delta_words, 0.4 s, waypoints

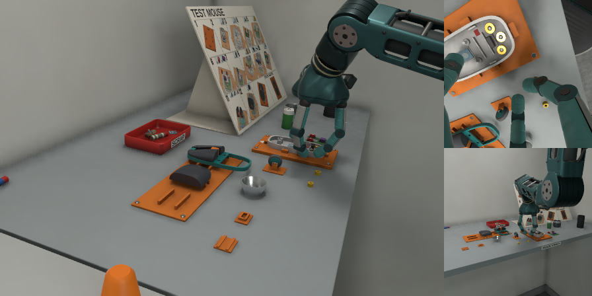R 188 264 684, -1 100 0, 19 0 -98, 59, tips 0 -82 152, 14 8 153, -14 8 153. Base. Camera 307, 3 38 93, 100 -8 0

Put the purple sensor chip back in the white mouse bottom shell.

R right 1 up 5 away 2 tipaway 0 open 4t500509500i510506496m490506496
